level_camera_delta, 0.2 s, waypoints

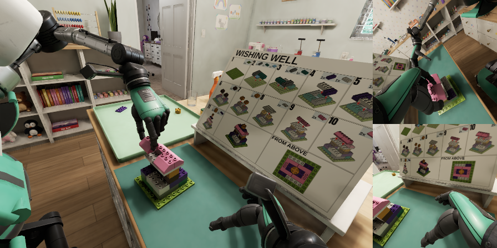R 110 330 232, -49 72 50, 72 0 70, 96, tips 15 -12 123, 21 106 124, 4 106 125, -13 107 122, -28 104 102. L -92 254 365, -1 100 0, -65 -1 76, 28, tips 15 -17 124, 15 -75 126, 6 -45 62, -10 -43 56, -22 -42 51. Camera 393, 2 48 88, 100 -4 0

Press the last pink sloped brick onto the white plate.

R500500500 L508504493500498499485t501490498i501510498m500501501r500500500l500500500
